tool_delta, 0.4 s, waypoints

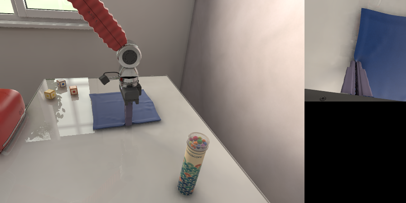R -64 441 575, 0 100 1, -31 -1 95, 3. Camera 455, 4 51 86, 100 -7 0

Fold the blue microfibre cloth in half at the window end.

R501504499500501500498
